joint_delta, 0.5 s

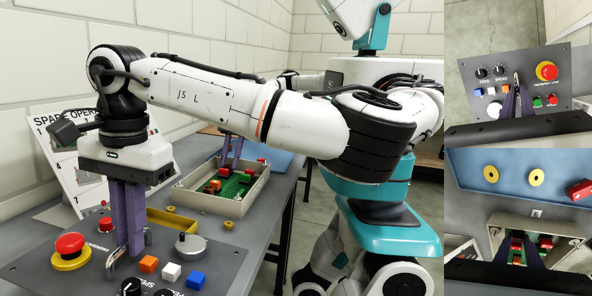R joints 84 63 -96 118 -85 53 -25, 425 -151 39, 13 48 -87, -97 26 0, 31. L joints 88 60 -76 72 85 -101 87, 516 460 128, 0 0 -100, 97 -26 0, 12. Torso joints 356. Base. Camera 336 829 407, 11 -95 -30, -99 -13 3

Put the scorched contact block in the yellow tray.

R519505492505514502497470 L501501501502500498502488 T502 B500500500
